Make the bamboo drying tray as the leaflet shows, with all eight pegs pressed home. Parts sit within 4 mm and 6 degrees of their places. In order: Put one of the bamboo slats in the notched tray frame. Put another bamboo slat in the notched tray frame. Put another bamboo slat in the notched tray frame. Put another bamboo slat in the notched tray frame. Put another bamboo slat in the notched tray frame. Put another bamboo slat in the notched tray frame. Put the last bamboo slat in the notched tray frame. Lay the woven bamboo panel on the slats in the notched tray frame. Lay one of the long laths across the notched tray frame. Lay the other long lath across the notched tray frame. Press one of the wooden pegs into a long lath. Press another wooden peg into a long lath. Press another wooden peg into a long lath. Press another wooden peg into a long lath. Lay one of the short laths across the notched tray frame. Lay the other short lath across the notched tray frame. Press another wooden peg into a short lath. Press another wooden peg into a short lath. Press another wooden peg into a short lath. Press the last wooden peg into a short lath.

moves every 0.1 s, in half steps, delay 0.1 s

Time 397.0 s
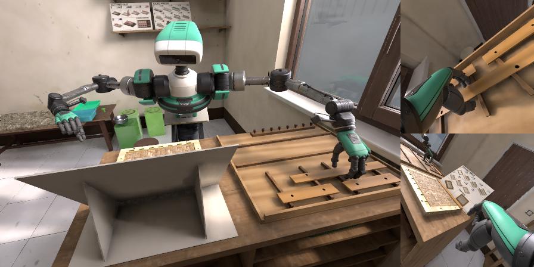C530 R368597410535588467563452439051t515502624i515591625m506544574r491540566l479540559e346568520 L616618370500600500482500598044t515482625i524424625m507423625r490459566l478461559e593563475

hold
Lt500494500i500505500m500505500
Lt500495500i500505500m500505500
Li500505500m500505500
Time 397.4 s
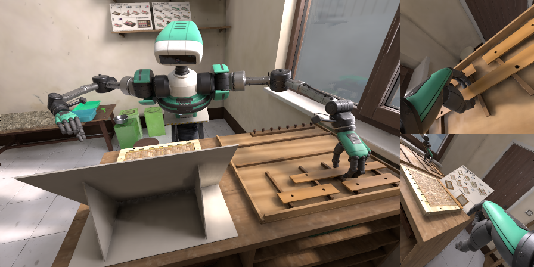C530 R367597410535588467563452439051t515502624i515591625m506544574r491540566l479540559e346568520 L616618370500600500482500598033t515476625i524429625m507428625r490459566l478461559e593563475

Lt501486497i499506499m499507498r500500499l501500499
Lt503471490i498512497m499512495r500500497l501500497
Lt504468488i498513496m499513494
Lt503475491i499511496m500511495r500500497l501500497
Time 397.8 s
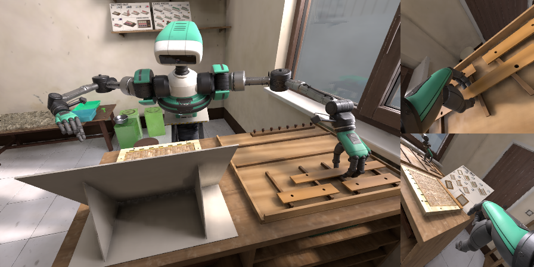C530 R368597410535588467563452439051t515502624i515591625m506544574r491540566l479540559e346568520 L616618370500600500482500598028t515474624i523430626m506430625r490459564l479461558e593563475

Lt502479493i499511497m500511496r500500497l501500498
L500498500t501481494i499511497m500510496l500500498
L500494500t501480494r500500497l500500498
L500480500l500500498
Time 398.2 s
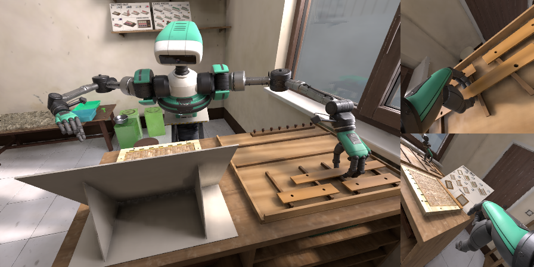C530 R368597410535588467563452439051t515502624i515591625m506544574r491540566l479540559e346568520 L616618370500600500482500598029t515474624i523430625m506430625r490460561l479461555e593563475

L500462500t502479493m499511496r500499497l500499498
L484450504t502478493i499511497l500499498
L458448512t502477493i499512497e507482523
L431456521t502476492m500512496r499499498l500499499
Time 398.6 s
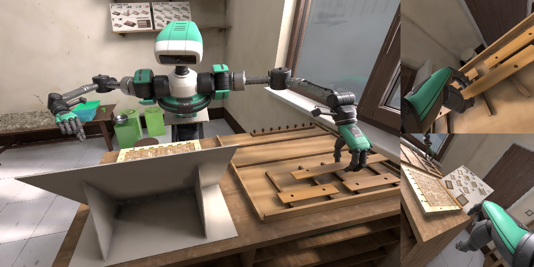C530 R368597410535588467563452439051t515502624i515591625m506544574r491540566l479540559e346568520 L613610370500600500482500598029t515474624i523430625m506430625r490459557l479460552e593561476

L412476528i499513497l500499499
L403494532r500499499
L399500529r500499499
L399500527i499512497
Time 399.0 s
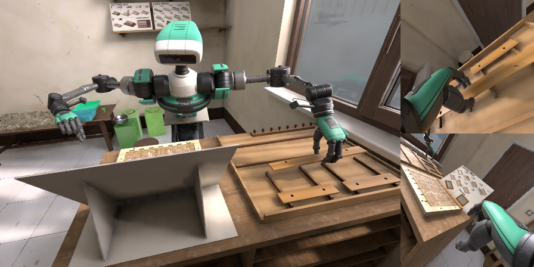C530 R367597410535588467563452439051t515502624i515591625m506544574r491540566l479540559e346567520 L595605376500600499482501598028t515474624i524430625m506430625r490458556l478459551e595560484

L399500529
L398498531t501477493m500511496e502496506
L398498531e500492500
L399498529t501478493i498511497e498490494
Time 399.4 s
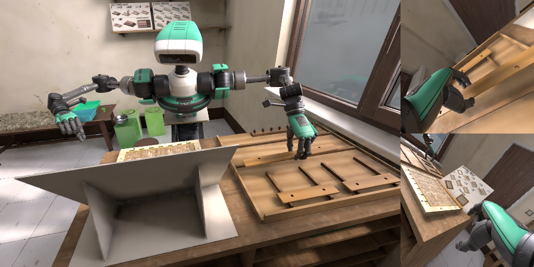C530 R368597410535588467563452439051t515502624i515591625m506544574r491540566l479540559e346567520 L573605382500600499481501598029t514474624i524430625m507430625r490457556l478459551e596561487

L399502529t502479493e495492487
L399500529t502479494i499510498m499510497e493488481
L402500530e489480477
L402498530
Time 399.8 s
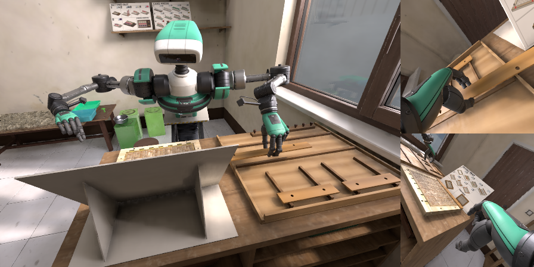C530 R368597410535588467563452439051t515502624i515591625m506544574r491540566l479540559e346567520 L552606388500600499481501598029t514474624i524430625m507430625r490457556l478459551e595559485

L400498530
L400498530
L400498530t503481494
L400498530i498509497m500509497e467468444
